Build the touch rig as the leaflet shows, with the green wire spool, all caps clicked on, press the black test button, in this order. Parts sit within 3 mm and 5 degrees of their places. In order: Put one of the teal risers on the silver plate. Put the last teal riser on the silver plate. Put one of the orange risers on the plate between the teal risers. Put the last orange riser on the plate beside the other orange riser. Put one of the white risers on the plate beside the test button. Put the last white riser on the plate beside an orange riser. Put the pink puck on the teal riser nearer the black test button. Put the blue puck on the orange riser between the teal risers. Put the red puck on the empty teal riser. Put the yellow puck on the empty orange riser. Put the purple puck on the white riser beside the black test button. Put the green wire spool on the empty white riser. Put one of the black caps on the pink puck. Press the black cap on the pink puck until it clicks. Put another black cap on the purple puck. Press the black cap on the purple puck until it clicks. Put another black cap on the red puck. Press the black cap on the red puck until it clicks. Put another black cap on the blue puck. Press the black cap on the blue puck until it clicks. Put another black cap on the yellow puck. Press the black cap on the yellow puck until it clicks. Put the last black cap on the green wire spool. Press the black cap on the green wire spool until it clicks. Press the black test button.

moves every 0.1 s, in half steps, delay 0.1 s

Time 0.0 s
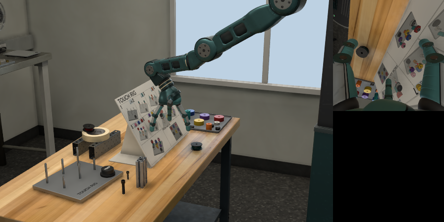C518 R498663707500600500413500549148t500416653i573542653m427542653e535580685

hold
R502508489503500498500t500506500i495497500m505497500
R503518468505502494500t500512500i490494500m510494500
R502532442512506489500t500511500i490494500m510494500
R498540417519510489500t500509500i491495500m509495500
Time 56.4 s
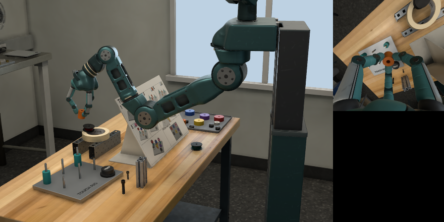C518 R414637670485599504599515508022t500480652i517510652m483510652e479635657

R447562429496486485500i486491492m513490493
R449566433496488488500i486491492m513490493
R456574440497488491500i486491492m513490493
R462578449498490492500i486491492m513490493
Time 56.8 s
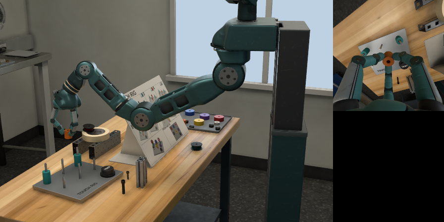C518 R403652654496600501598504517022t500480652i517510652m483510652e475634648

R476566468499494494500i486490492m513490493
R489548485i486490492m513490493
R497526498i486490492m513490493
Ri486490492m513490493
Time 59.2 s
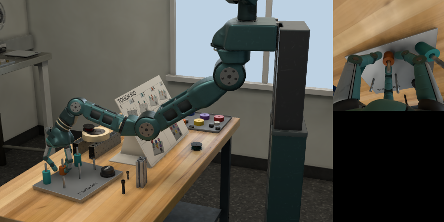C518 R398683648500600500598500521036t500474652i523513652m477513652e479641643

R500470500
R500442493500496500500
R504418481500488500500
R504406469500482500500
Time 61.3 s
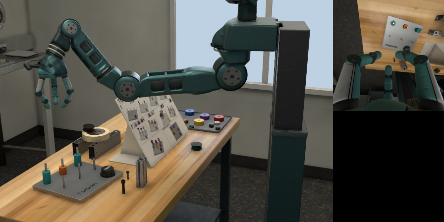C518 R404611618500600500573500569038t500472652i524514652m476514652e463601631

B500500493
B500500485
B500500477
R499500504 B500500470
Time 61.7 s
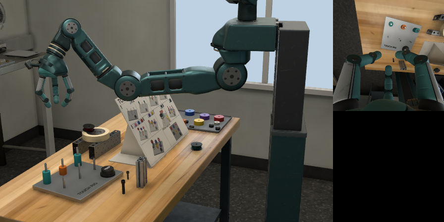C518 R404611622500600500575500567038t500472652i524514652m476514652e463601633

B500500463
B500500456
B500500449
B500500443
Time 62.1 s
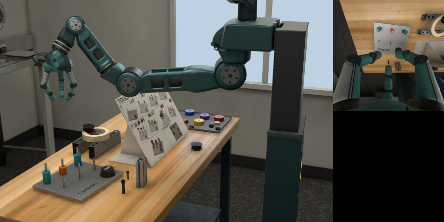C518 R404611642500600500582500557038t500472652i524514652m476514652e464601645

R501500503 B500500438
B500500433
B500500429
B500500425
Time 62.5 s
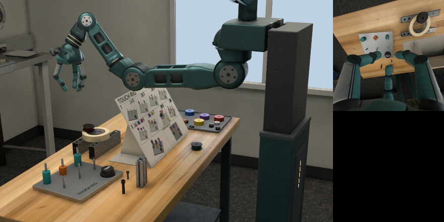C518 R410611674500600500591500541038t500472652i524514652m476514652e469601664

B500500422
B500500419
B500500418
B500500416
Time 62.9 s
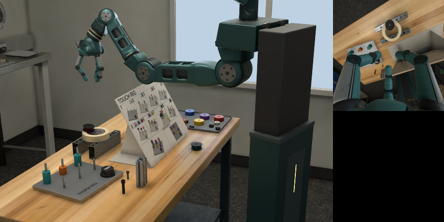C518 R425611710500600500598500518038t500472652i524514652m476514652e479601686

B500500416
B500500416
B500500418
B500500419
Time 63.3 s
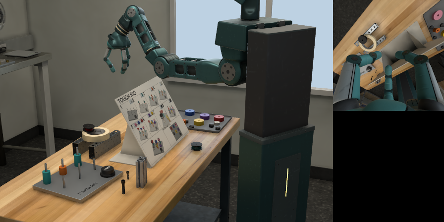C518 R450611743500600500600500493038t500472652i524514652m476514652e496601706

B500500422
B500500426
B500500430
B500500434
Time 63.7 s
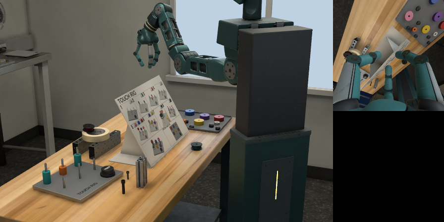C518 R479611767500600500595500470038t500472652i524514652m476514652e517601721

B500500439
B500500445
B500500451
B500500457
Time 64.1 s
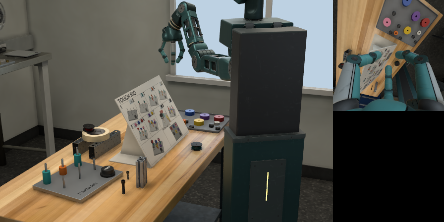C518 R505611781500600500588500453038t500472652i524514652m476514652e535601729

R497500500 B500500465
B500500472
B500500479
R499500499 B500500486
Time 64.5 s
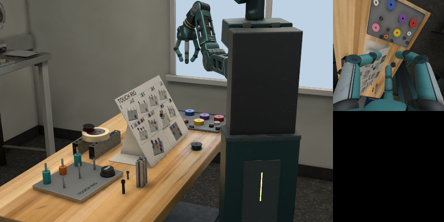C518 R521611787500600500583500445038t500472652i524514652m476514652e546601732

R497500497
hold
hold
hold
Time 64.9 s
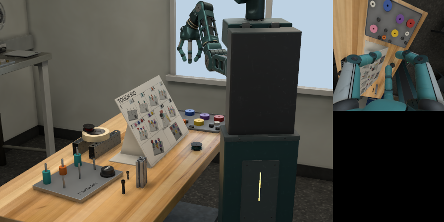C518 R523611787500600500582500443038t500472652i524514652m476514652e548601732

hold
hold
R497518500501496501500
R494538500500492503500
R493564498501488504500
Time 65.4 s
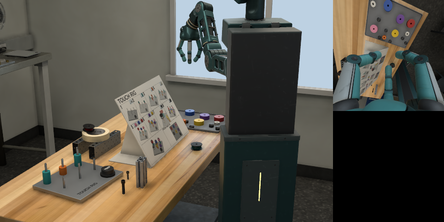C518 R522613787500600501583501444038t500472652i524514652m476514652e548603732

R490582498503484506500
R487594498503480506500
R487596498503480506500
R489598497501482507500
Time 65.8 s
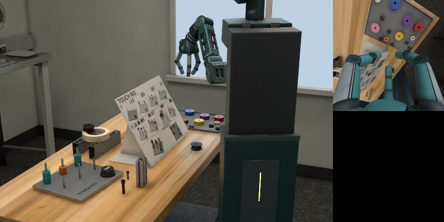C518 R520629787496600502589504454038t500472652i524514652m476514652e549616729

R489596497503482509500
R490598498503482509500
R490596498504482507500
R490594495503482506500
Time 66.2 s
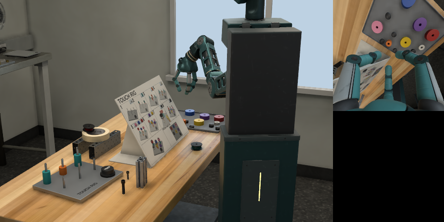C518 R517651786490599502594510467038t500472652i524514652m476514652e551630724

R490588495503484506500
R494568497503488503500
R497546497
R499522499
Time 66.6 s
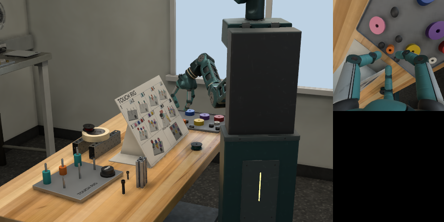C518 R515669785487599503597514479038t500472652i524514652m476514652e553638720

hold
hold
hold
hold
R499520501
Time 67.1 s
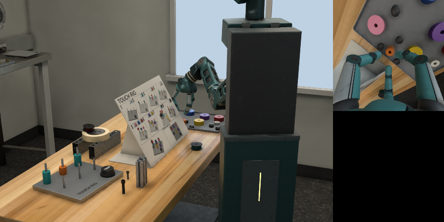C518 R515672785487599503597514479038t500472652i524514652m476514652e553639719

R499542501
R500552500
R500548500t500501500i498499500m502499500
R500540500t500507500i493496500m506496500
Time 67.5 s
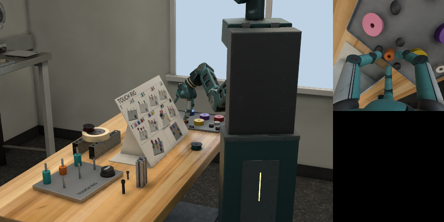C518 R515681785487599503597514479038t500472652i524514652m476514652e553641717

R500528500t500510500i490494500m509495500
R500514500t500510500i490494500m510494500
Rt500508501m507496500
Rt500503498i495497497m505497497
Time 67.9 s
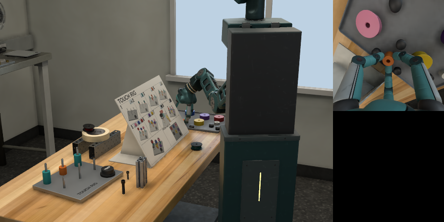C518 R515685785486599503597514479024t500479653i517510654m482510654e553643716

Rt500508495i488493492m512493492
Rt500512492i483490489m516491489
Rt500512494i484491491m516491491
Rm515491492
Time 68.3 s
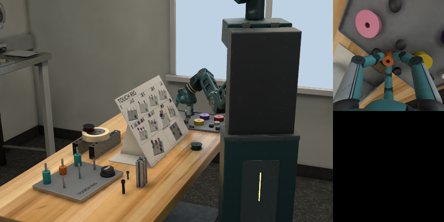C518 R515686785487599503597514479022t500480652i516509652m483510652e553643716

Rt500511495i485492492
hold
hold
R500478500
R501452499
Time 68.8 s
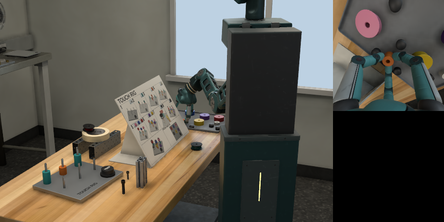C518 R515685785487599503597514479022t500480652i516509652m483510652e553643716

R506422492503500503500
R512406483506500503500
R514400471508500503500
R508400459510500505500
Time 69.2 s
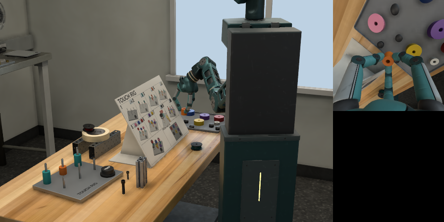C518 R517668783485599507597516480022t500480652i516509652m483510652e554642717

R499408446511498506500
R488414437514494506500
R474424428515492508500
R463432422515490508500
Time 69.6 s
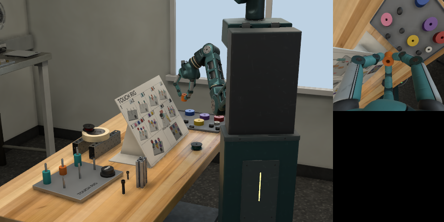C518 R516648771480597517596523484022t500480652i516509652m483510652e554644715

R453442418515488508500
R447450418517486509500
R443456416515484510500
R442460415512482510500
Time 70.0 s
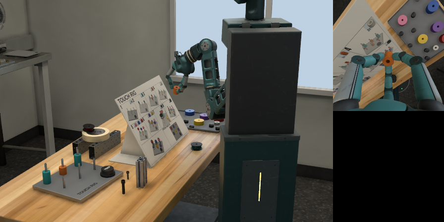C518 R505636754472592527595530496022t500480652i516509652m483510652e548647711

R439464415510482510500
R439468415508482512500
R439472412508482512500
R442476412505482511500
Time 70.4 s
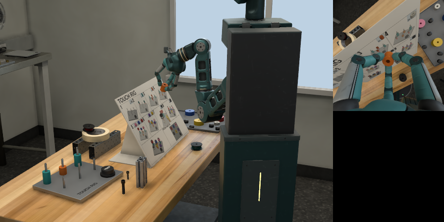C518 R492628736461587531592537511022t500480652i516509652m483510652e539648707

R442478412504482510500
R443480411504482510500
R447482409501482510500
R449484408498480510500
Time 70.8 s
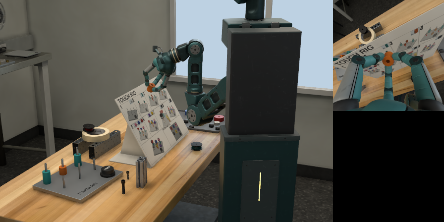C518 R479623716451582528587543525022t500480652i516509652m483510652e529649700

R450488407497482508500m514490492
R452490405497482506500m514490492
R452494402494482503500m514490492
R455498402493484501500m514490492
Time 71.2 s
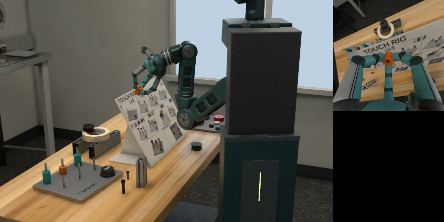C518 R468621695443580519580548535022t500480652i516509652m483510652e519649690

R456504404492484497500m514490492
R455508402489484494500m514490492
R452514405489486491500m514490492
R449520408490488487500m514490492
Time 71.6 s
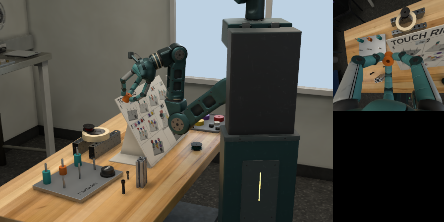C518 R458622673445583507577548541022t500480652i516509652m483510652e510648676

R445530412491492484500m514490492
R440536419491494481500m514490492
R436546426491496479500m514490492
R431552436492498477500m514490492
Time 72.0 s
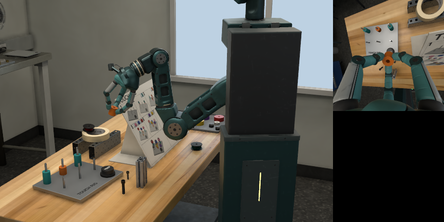C518 R446629655456590498581540543022t500480652i516509652m483510652e505648662

R428560447495500477500m514490492
R425564455498502477500i486491492m514490492
R425568464496504479500m514490492
R426574471498506480500m514490492
